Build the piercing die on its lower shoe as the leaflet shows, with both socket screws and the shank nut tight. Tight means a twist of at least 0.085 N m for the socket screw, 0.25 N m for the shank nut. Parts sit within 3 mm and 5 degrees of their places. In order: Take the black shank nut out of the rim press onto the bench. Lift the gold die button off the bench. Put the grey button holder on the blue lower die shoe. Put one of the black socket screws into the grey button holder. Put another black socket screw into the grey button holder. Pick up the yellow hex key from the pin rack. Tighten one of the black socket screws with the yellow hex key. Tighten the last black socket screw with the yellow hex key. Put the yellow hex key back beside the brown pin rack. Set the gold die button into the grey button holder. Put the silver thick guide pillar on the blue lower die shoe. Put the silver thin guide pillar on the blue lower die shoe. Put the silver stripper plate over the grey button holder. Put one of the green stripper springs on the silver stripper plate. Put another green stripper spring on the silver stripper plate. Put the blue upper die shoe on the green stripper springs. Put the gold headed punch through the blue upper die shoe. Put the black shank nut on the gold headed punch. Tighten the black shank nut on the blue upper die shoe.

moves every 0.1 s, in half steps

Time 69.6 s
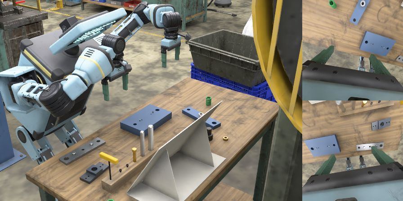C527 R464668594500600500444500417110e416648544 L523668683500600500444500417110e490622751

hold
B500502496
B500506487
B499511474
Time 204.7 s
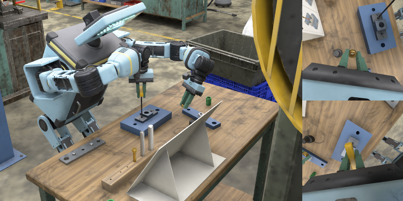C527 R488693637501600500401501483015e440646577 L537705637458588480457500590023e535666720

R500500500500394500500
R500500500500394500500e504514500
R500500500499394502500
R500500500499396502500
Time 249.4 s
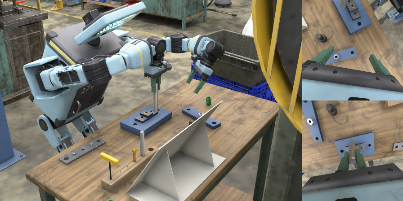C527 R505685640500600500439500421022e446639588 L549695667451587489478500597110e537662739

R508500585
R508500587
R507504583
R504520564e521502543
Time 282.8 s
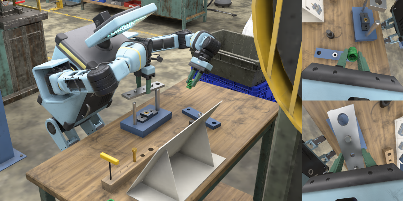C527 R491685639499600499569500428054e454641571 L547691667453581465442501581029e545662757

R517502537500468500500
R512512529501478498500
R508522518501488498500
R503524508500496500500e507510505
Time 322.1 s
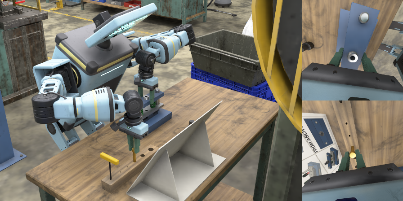C527 R482710553500600500421500561019e406655543 L493702644500600500421500561055e541639704

L498506499500500500518
L500502500
L501496503
hold
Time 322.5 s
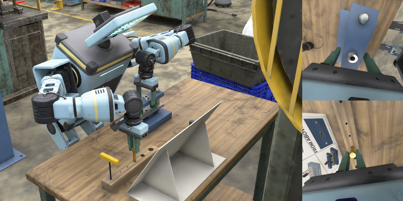C527 R482710553500600500421500561019e406655543 L493702644500600500421500561072e541639704

hold
L500500500
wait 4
L503502499
hold
L500500500
hold
hold
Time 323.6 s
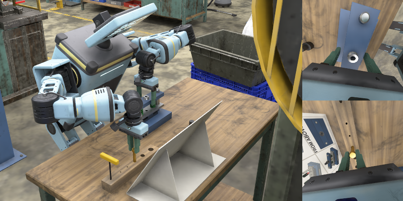C527 R482710553500600500421500561019e406655543 L493702644500600500421500561072e541639704

L500484500
R500498500 L500466500
L500446500e491468511
R500496500 L504434500500498500500
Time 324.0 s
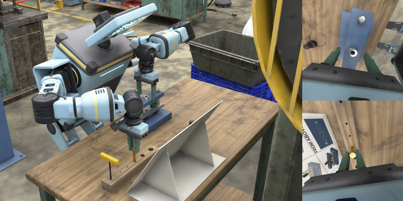C527 R482710553500600500421500561019e406655543 L493695644500600500421500561072e540635705

R500494500 L519448495500488500500
R500494500 L535470488500476500503
R500492500 L545488484500470500500
R500490500 L551498482500466500497
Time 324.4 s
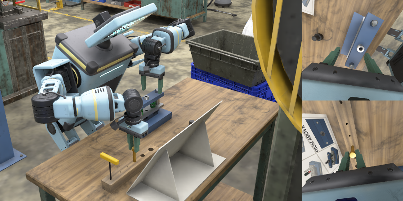C527 R482708553500600500421500561019e406655543 L501687641500600500411500545075e540632708

R500488500 L551500482500466500500e501500509
R500486500e499490502 L551500482500466500494
R500484500 L551500482500464500500
R500482500 L552502484500464500500
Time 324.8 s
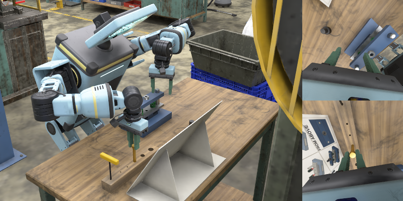C527 R482705553500600500421500561019e406653543 L513687637500600500402500519069e540633709

R499482502 L552506484500466500500
R500482500 L551506482499466497500
R500482500 L551508480499466497503e500500496
R500480500 L552512483500466500497
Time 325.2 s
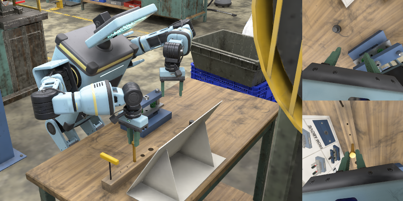C527 R482701553500600500421500561019e406652544 L524689633500600500400500493072e541634709

R500476500 L554516483500466500500
R499474502 L554520483500466500500
R500470500 L553518481500466500500
R500468500 L551520482500466500500e499508487
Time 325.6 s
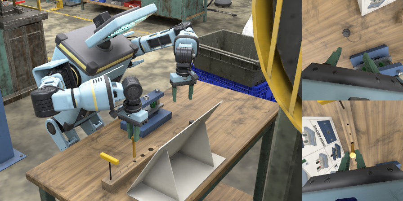C527 R482696553500600500421500561019e406650544 L535693630500600500405500470066e542637707

R500468500 L548524483498466499500
R500468500 L543528485498466499497
R500472500 L535544488500474500500
R500476500 L527558492501482498500
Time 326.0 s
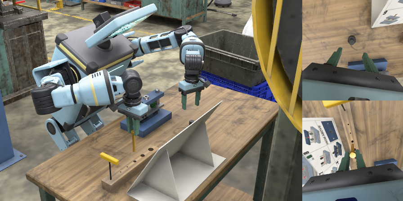C527 R482689553500600500421500561019e407647545 L545702627499600500415500447063e542641704

R500482500 L516560493501488498500
R500488500 L506554496500492500500e504520495
R500492500 L502542496498496499500
R500496500 L501526498498496499500
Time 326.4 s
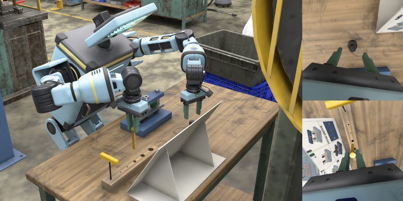C527 R482686553500600500421500561019e407646545 L546712625500600500418500442063e543646702

R500498500 L500514500500498500500
hold
L500500500
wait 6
R502500501
hold
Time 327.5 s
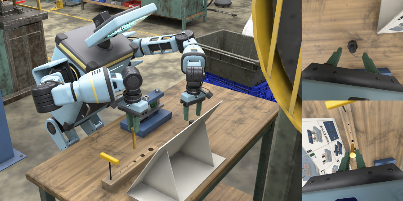C527 R482686553500600500421500561019e407646545 L547713625500600500419500442063e543647702

hold
R500500500
hold
R499498502 L500500500500500500503
R501488509 L500504500
R502474520 L500510500500500500495
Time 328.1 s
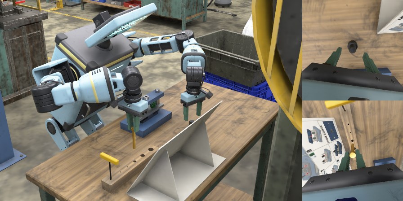C527 R482685554500600500421500561019e407645545 L547713625500600500419500442066e543647702

R506456537 L500516500
R507446551 L499522502
R507450561 L499524502
R509460568 L500524500
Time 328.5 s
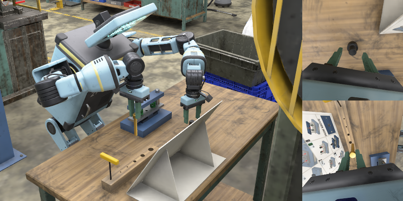C527 R484675564500600500421500561019e411640548 L546718626500600500419500442061e544650702

R510472571e527470518 L501524498
R510480575 L502526501500500500497
R511486578 L502526501
R512490581 L500524500
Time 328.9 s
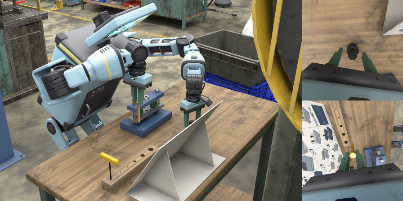C527 R486670581500600500421500561019e418635551 L547724626500600500419500442058e544653701

R513492579 L500524500e500506496
R511494574 L500524500
R507496546e527496513 L500514500
Re517516500
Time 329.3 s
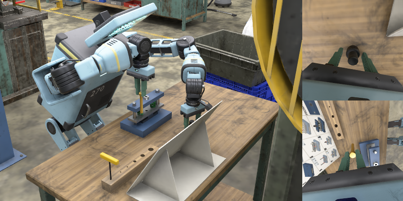C527 R489669595500600499421500561019e426632555 L547728626500600500419500442058e544654700

Re513526495
R503498514 L498502499500500500503
R508494549 L500510500
R510490575e537474530 L502514501500500500496
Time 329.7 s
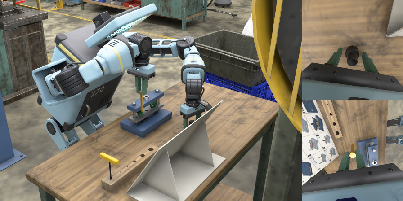C527 R490668600500600500421500561019e430634557 L547729625500600500419500442061e544655700

R512492581 L501512503
R511494578
R509494579 L498504499
R508494581
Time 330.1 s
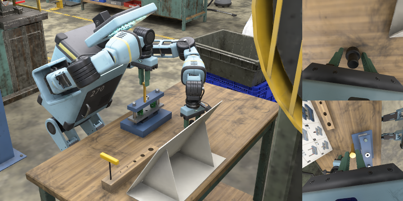C527 R492667616500600500421500561019e439629565 L547731626500600500419500442056e544656700

R509498579e539478548
R506500580
R502504581
R498510573
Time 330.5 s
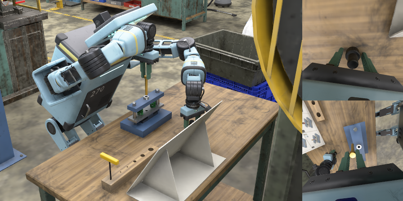C527 R493667636500600500421500561019e448625575 L547731626500600500419500442056e544656700

R497522555
R499528534e524514516
R501528513
R499520502
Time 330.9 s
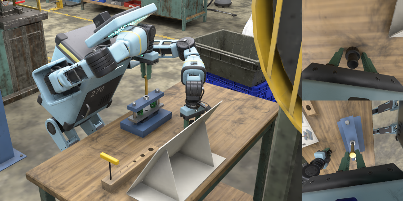C527 R493672644500600500421500561019e453627580 L547731626500600500419500442056e544656700

hold
R500500500
hold
hold
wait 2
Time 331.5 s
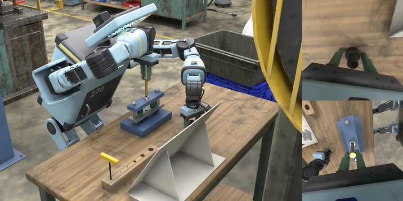C527 R493673644500600500421500561019e453627579 L547731625500600500419500442056e544656700

hold
L499500502500500500494
R499500497 L499500502500500500488
hold
R499500497
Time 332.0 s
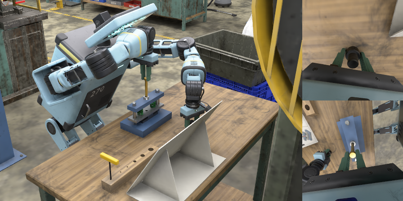C527 R493674644500600500421500561019e453627579 L547731626500600500419500442044e544656700

R499500497 L500500500500500500492
hold
hold
L500500500500500500490
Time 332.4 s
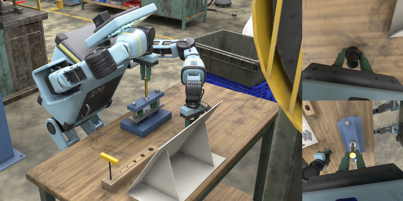C527 R493674643500600500421500561019e453627579 L547731626500600500419500442040e544656700

R500498500 L500500500500500500490
L500500500500500500490
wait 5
R500500500
hold
R500502500
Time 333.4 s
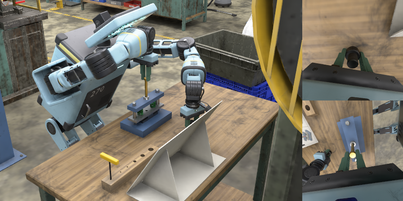C527 R493673643500600500421500561019e453627579 L547731626500600500419500442040e544656700

hold
R500502500
R498502499
R498504499
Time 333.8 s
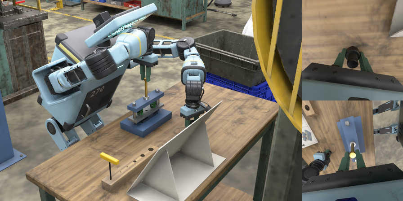C527 R493674643500600500421500561019e453628578 L547731626500600500419500442040e544656700

R500504500
hold
R500504500
R500504500
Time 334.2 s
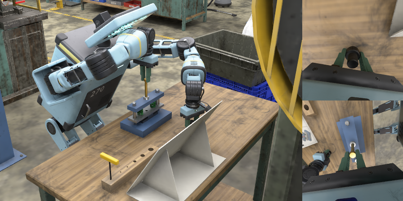C527 R493675644500600500421500561019e453628578 L547731626500600500419500442040e544656700

R500504500
hold
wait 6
R500502500
R500504500
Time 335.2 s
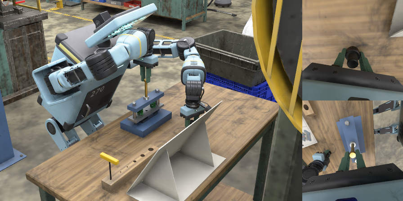C527 R493676644500600500421500561019e453628578 L547731626500600500419500442040e544656700

R500506500
R500508500
R498510499
R498512499
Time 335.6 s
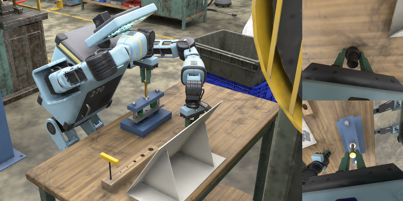C527 R493677644500600500421500561019e453629578 L547731626500600500419500442040e544656700

R500514500
R500516500
R500518500
R500520500
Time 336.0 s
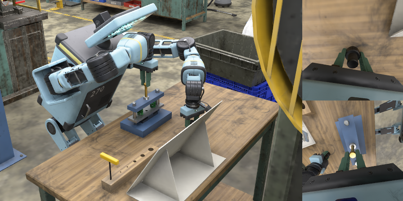C527 R493681644500600500421500561019e454631577 L547731626500600500419500442040e544656700

R500520500
R500520500
R498520499
R498520499
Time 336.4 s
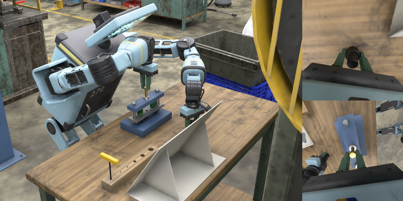C527 R493686644500600500421500561019e455633577 L547731626500600500419500442040e544656700

R501518498
R501518498499500502500
R500516500
R500514500
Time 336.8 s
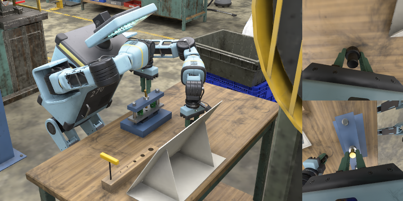C527 R493690644500600500421500561019e455635576 L547731626500600500419500442040e544656700

R498514499
R498512499
R501510498
R501508498
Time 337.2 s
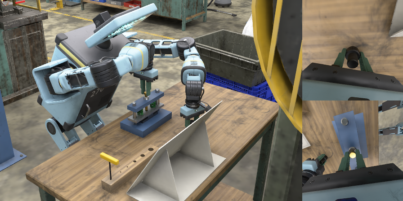C527 R493692644500600500421500561019e456637576 L547731626500600500419500442040e544656700

R500506500
R500506500
hold
R499504497
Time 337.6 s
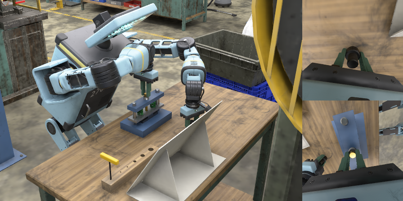C527 R493694644500600500421500561019e456637576 L547731626500600500419500442040e544656700

hold
R501502498
hold
hold
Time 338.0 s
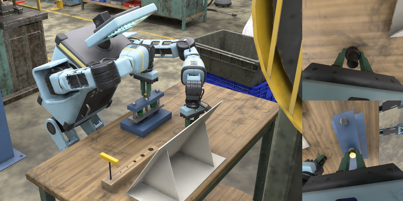C527 R493694644500600500421500561019e456637576 L547731626500600500419500442040e544656700

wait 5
R501502498
R500504500
hold
R501502498
